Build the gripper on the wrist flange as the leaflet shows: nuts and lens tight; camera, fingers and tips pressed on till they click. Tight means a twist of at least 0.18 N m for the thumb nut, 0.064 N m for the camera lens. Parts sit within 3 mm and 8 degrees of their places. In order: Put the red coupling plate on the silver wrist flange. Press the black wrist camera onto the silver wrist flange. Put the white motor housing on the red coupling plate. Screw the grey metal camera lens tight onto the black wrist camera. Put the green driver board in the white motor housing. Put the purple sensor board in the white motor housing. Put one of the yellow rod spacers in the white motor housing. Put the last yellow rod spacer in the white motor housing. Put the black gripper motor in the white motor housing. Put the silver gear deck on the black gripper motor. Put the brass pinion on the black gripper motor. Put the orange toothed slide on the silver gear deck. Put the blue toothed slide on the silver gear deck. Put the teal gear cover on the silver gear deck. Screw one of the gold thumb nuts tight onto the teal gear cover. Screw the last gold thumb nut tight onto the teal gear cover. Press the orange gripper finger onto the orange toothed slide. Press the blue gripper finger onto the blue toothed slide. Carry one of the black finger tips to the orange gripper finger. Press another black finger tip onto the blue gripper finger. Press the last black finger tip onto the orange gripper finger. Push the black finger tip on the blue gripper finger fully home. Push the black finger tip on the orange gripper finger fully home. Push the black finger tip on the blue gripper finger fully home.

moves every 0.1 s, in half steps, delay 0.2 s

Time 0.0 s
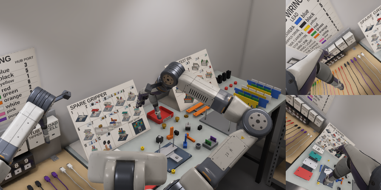C530 R509669516500600500431500572096t515488623i521606624m504606625r487607622l472604602e594648460 L407676487500600500569500428096t515512623i521394624m504394625r487393622l472396602e395661399

hold
R500496500 L500496500
R500488500e500488500 L500488500e500488500
R500476500e500476500 L500476500e500476500
R500464500e500462500 L500464500e498462500
R500454500e500454500 L500454498e500456500
R500444500e498446500 L500444500e502448500
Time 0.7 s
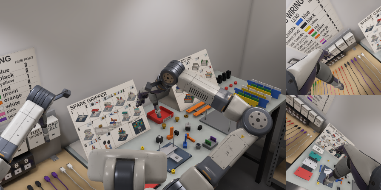C530 R509667516500600500431500572096t515488623i521606624m504606625r487607622l472604602e594646460 L407674488500600500569500428096t515512623i521394624m504394625r487393622l472396602e395659399

R500440500e498446498 L500440500e504444500
R500446500e498448500 L500446500e504448500
R500452500e500452500 L500450500e502452500
R500452500e500454500 L500454500e500454500
